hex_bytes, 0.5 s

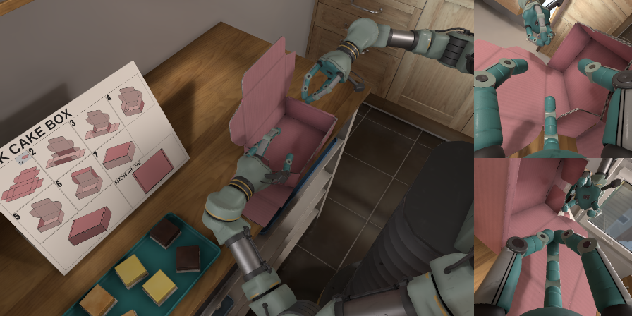R 204 701 768, -64 43 -64, -30 -90 -30, 0, tips 0 -7 148, 5 5 148, -8 4 148. L 104 723 614, 55 4 84, 74 45 -50, 71, tips 0 45 147, 39 -23 146, -32 -25 147. Base. Camera 1686, 1 78 62, 100 -1 0

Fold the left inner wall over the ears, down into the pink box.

8027B28517FF809815C3B8008E675E6ED7606ED91476470280080080080080080073B8008008008008008007B07FB7EF800800800
